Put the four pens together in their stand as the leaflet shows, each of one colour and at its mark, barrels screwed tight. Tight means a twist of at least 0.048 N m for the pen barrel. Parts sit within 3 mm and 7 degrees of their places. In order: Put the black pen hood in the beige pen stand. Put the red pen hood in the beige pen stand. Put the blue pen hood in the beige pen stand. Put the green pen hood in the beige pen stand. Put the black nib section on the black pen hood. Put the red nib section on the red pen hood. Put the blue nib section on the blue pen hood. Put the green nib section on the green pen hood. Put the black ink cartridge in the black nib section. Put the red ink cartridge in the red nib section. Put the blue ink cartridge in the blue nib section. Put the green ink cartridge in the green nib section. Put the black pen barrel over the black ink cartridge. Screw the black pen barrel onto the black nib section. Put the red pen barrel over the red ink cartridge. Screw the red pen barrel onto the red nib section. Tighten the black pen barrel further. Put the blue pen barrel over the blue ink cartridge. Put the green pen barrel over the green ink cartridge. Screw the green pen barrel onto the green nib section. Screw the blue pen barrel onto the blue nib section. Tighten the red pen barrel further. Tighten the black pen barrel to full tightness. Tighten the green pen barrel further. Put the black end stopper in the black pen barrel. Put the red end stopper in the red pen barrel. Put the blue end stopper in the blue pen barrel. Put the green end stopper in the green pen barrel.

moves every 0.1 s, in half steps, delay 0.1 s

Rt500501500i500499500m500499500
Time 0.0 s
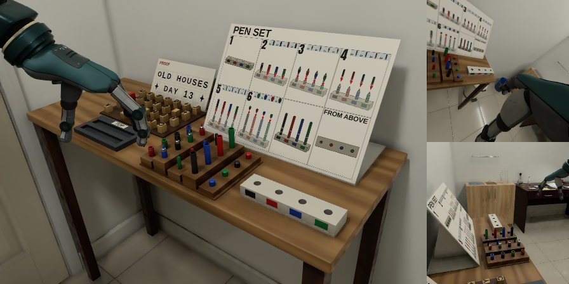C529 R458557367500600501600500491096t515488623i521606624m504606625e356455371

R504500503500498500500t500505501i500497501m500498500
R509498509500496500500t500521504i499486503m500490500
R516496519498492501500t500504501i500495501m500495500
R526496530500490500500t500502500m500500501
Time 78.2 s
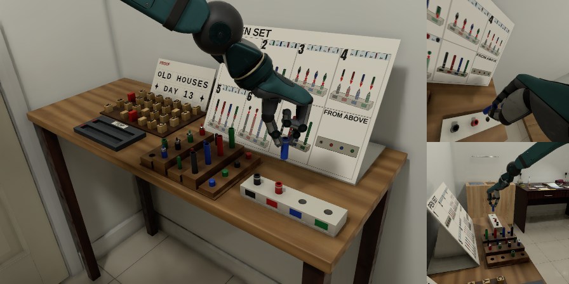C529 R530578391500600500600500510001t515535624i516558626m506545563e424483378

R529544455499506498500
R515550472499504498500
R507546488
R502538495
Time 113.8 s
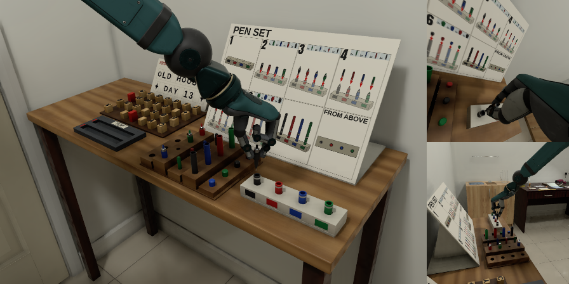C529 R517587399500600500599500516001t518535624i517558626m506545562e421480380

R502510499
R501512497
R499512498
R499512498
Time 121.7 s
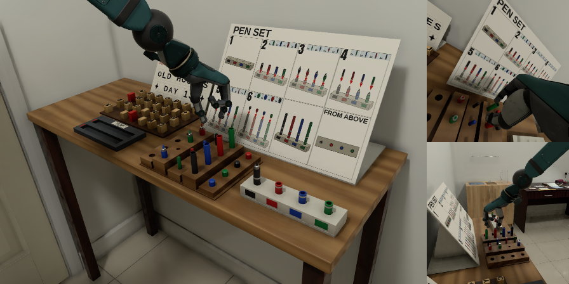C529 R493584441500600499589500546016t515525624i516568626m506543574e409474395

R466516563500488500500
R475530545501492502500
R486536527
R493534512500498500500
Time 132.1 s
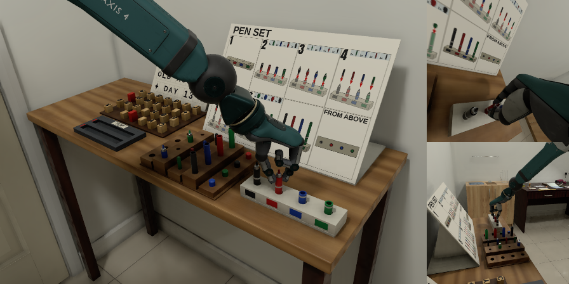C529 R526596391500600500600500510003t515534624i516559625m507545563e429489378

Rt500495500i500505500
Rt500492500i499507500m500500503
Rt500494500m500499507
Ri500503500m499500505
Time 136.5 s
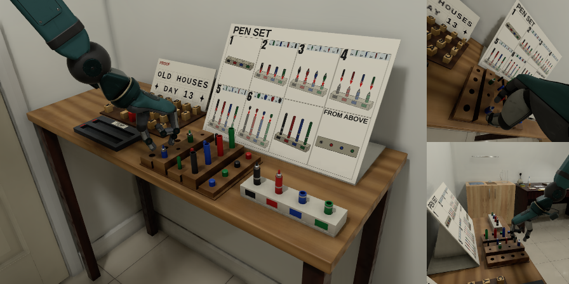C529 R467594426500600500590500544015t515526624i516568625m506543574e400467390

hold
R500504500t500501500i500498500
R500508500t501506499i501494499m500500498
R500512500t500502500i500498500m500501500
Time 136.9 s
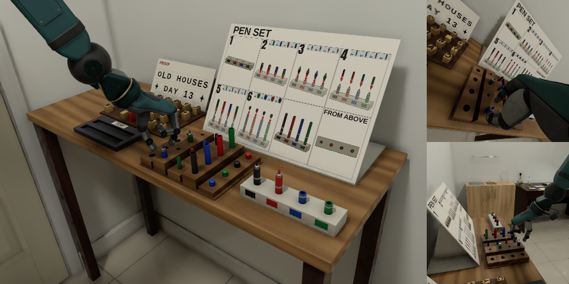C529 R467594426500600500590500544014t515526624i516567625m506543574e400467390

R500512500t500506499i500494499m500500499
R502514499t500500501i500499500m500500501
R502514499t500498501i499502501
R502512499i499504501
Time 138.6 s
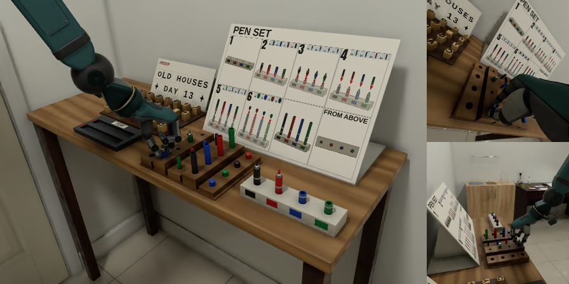C529 R467599426500600500590500544001t515534624i516558625m507543572e404469391

Rt501515495i502485495m500500497
Rm500500497
Rm500500497
Rm500500497
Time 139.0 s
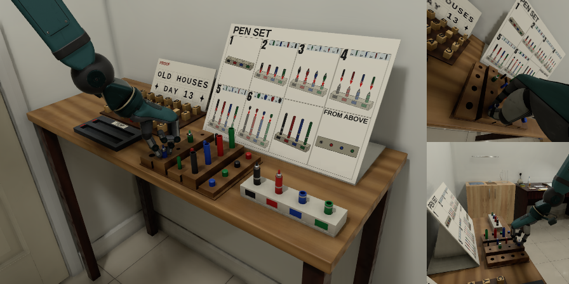C529 R467599426500600500590500544001t515535624i516558626m507544569e404469391

R500496500
R500488500m500500497
R499482498
R499480498m500500497
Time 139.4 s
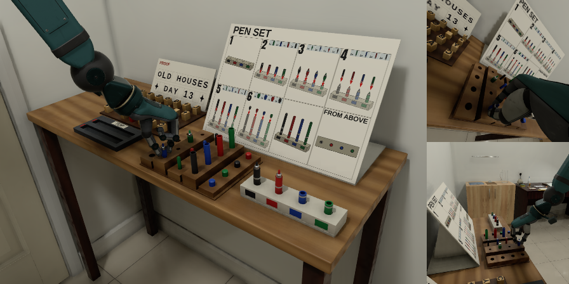C529 R467597426500600500590500544001t515535624i516557626m507544566e403469391

R500478500
R500472500
R500462500m500501499
R501452497
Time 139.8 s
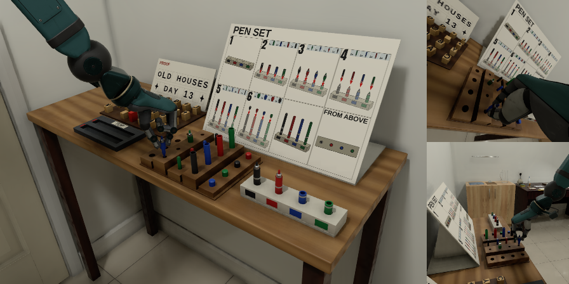C529 R467591426500600500590500544001t515535624i516558626m507544563e398465389

R508442494500502500500
R520432486500506500500
R541440474500510500500
R565458460500514500500
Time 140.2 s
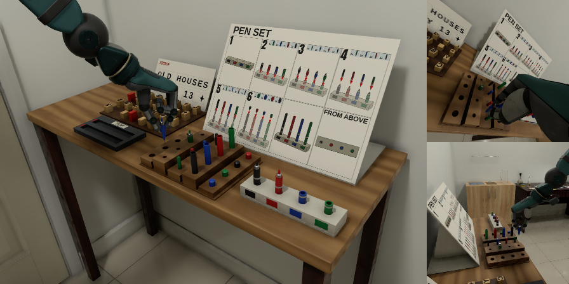C529 R470580424501600500591499542001t515535624i516558626m507545563e392462385

R582480449498518501500
R590494443498518501500
R593500439500518500500
R593500439499518498500
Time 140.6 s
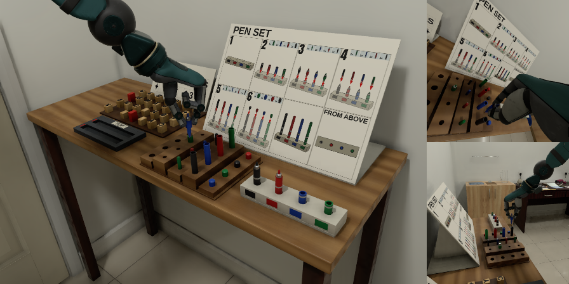C529 R486576415500600500595500530001t515535624i516557626m507545563e396463383

R592500437499516498500
R589500437499516498500
R589500437499514498500
R590498438499514498500
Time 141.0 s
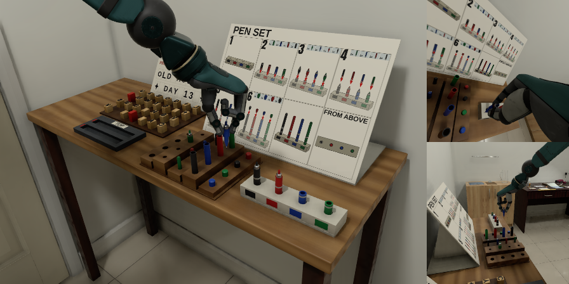C529 R505576403499600500598501519001t515535624i516557626m507545563e407469380

R590498438500514500500
R587500437500512500500
R583502442499510498500
R577506447499510498500
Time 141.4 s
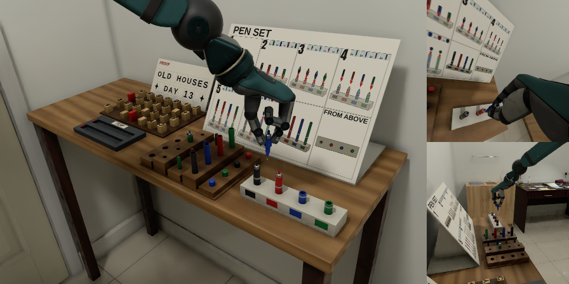C529 R524576391499600500599501510001t515535624i516557626m507545563e418477377

R561516457499508498500
R545532469
R525540483499502498500
R510538493501502497500
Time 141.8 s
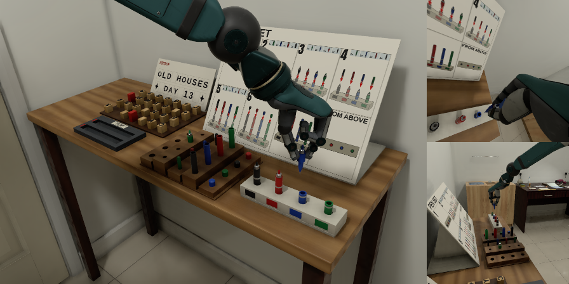C529 R536581383499600500600501505001t515535624i516557626m507545563e429488374

R501528497
R497520499
R500512500
R500510500
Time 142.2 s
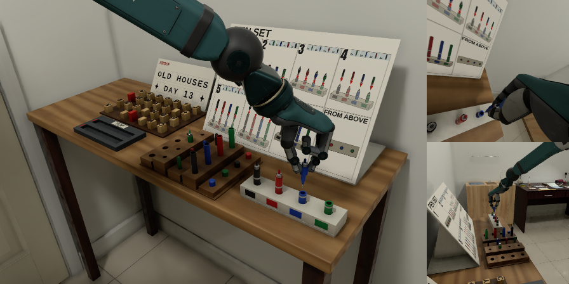C529 R536586383500600500600500505001t515535624i516557626m507545563e430490374

R500506500
R500504500
hold
hold
hold
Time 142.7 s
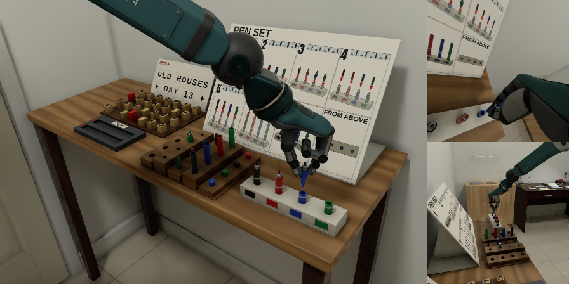C529 R536587383500600500600500505001t515535624i516557626m507545563e431490374

Rt502514495
hold
hold
R500502500
R500506500
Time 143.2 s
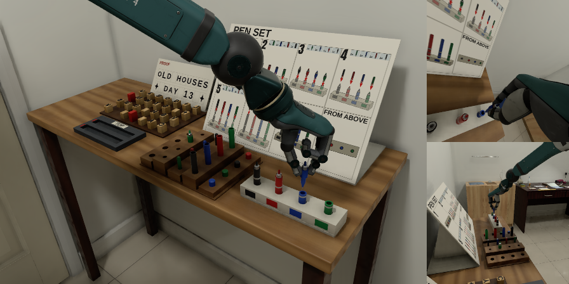C529 R536587383500600500600500505001t516535624i516557626m507545563e431490374

R498508501
R497510499
R499512498
R500512500
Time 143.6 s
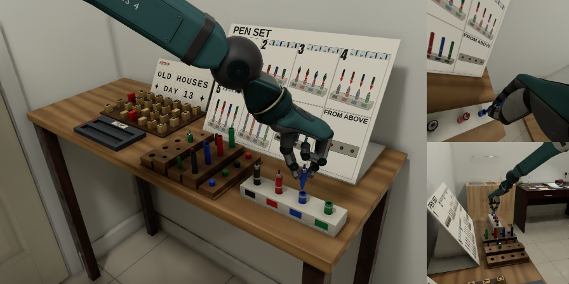C529 R536589383500600500600500505001t516535624i516557626m507545563e431491374

R500512500
R499512503
R500512500
R500512500
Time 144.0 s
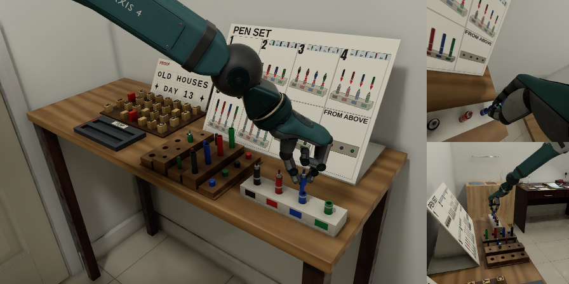C529 R536591383500600500600500505001t516535624i516557626m507545563e432492374

R500512500
R500512500
R500512500
R500510500
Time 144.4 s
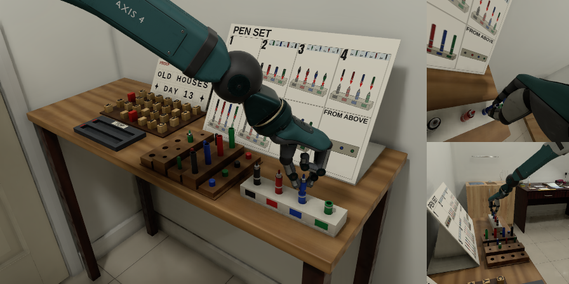C529 R536594383500600500600500505001t516535624i516557626m507545563e433494374

R500508500
R500508500
R500508500
R500508500
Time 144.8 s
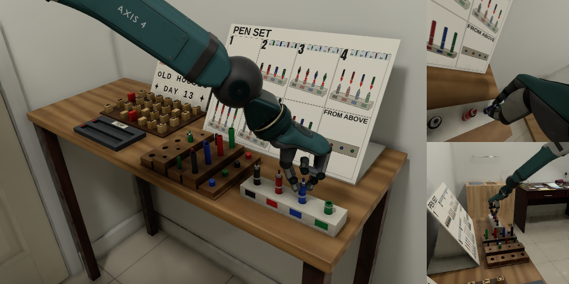C529 R536596383500600500600500505001t516535624i516557626m507545563e434495374

R500510500
R500512500
R500512500
R500500500
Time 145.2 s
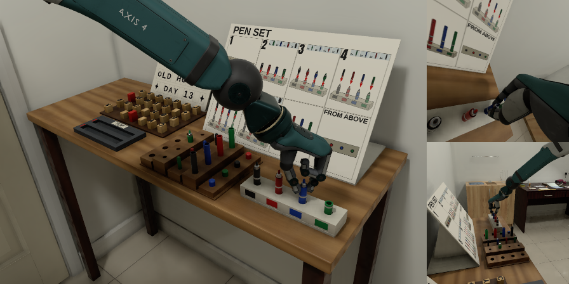C529 R536596383501600500600499505001t516535624i516557626m507545563e434495374

hold
hold
hold
hold
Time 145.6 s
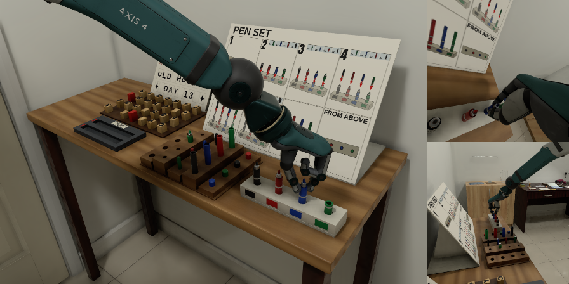C529 R536596383500600500600500505001t516535624i516558626m507545563e434495374

hold
R498500501
Rt502510497i502489496
Rt501504499i501496499
R499500498t500499500i500501500
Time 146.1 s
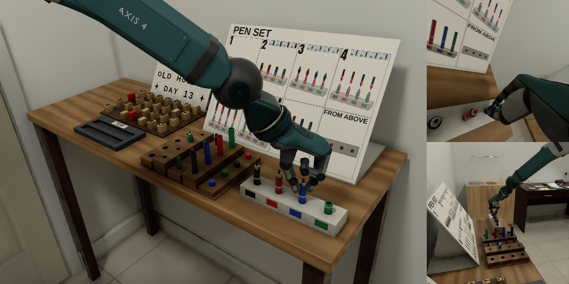C529 R536596383500600500600500505002t516535624i516558626m507545563e434495374

Rt500497500i500503500
R500500500t500495500i499505500
Rt500491500i499510499m500499505
Rt499494500i499508499m500499504
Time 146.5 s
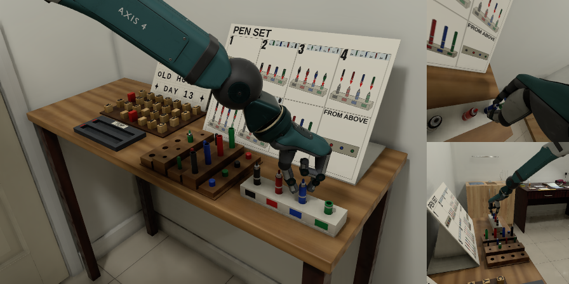C529 R536596383500600500600500505008t516530624i516562626m507545563e434495374

Ri500504500m500499508
hold
Rm499501504
Rt500501500i500499500m499500502
